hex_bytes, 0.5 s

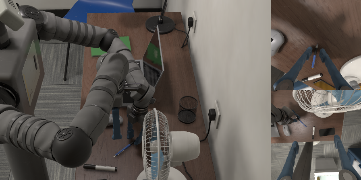R -58 1085 959, 0 100 0, 15 0 -99, 124. L 13 1378 1121, -12 99 -11, 69 0 -72, 27. Camera 1406, 1 70 72, 100 -1 0

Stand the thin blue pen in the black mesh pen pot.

80080080080080080000081C801884800800800FFA
